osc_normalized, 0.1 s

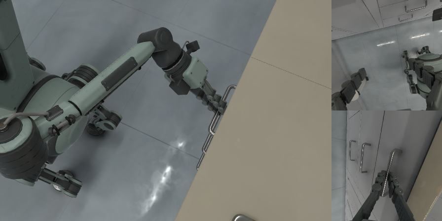R 677 148 711, 70 0 -71, 71 1 70, 9. L 459 406 865, 0 0 -100, 0 -100 0, 116. Camera 715 -213 1486, -18 35 -92, 90 44 -1

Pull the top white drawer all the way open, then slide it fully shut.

[-0.021, 0.002, 0.000, 0.000, 0.000, 0.000, 0.60, 0.000, 0.000, 0.000, 0.000, 0.000, 0.000, -1.00]
